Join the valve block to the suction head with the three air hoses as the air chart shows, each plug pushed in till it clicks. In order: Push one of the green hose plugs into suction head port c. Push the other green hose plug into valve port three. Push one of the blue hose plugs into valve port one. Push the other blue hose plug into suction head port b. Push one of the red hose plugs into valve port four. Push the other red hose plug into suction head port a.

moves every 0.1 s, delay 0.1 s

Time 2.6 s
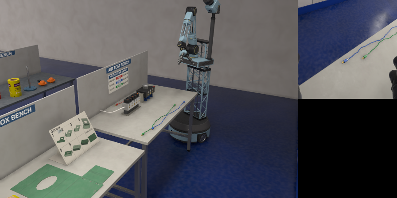C521 R613700999516558420408479466152t500408676i530590678m500590678r470590678e633566999

hold
B500500501
B500500504
B500500509
B500500515
B500500519
B500500524
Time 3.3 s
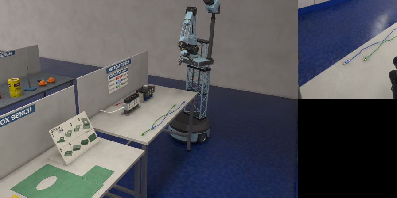C521 R617700999518558421409479464152t500408676i530590678m500590678r470590678e633566999

R501500500 B500500528
B500500532
B500500537
B500500541
B500500545
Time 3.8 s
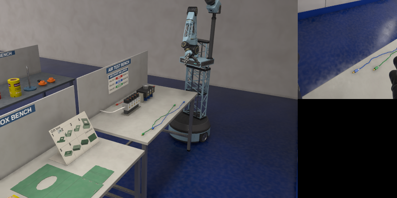C521 R633700999526558423414479454152t500408676i530590678m500590678r470590678e637566999

B500500549
B500500553
B500500557
R501500500 B500500560
B500500563
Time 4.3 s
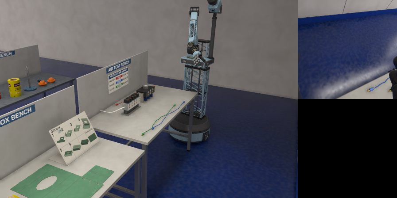C521 R661700999540558429423479439152t500408676i530590678m500590678r470590678e643566999

B500500566
B500500570
B500500573
B500500575
B500500576
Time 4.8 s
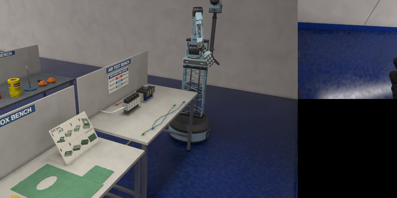C521 R698700999556558441441479422152t500408676i530590678m500590678r470590678e652566999

B500500578
B500500580
B500500582
B500500583
B500500584
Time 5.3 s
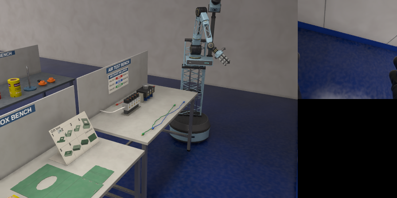C521 R739700999570558460465479409152t500408676i530590678m500590678r470590678e663566999

B500500585
B500500586
B500500586
B500500585
B500500585
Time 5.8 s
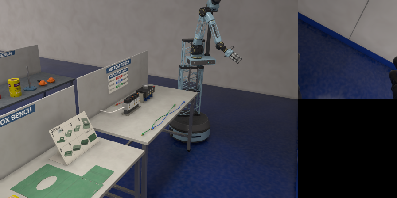C521 R775700999579558483495479402152t500408676i530590678m500590678r470590678e675566999

B500500584
B500500583
B500500582
B500500581
B500500580
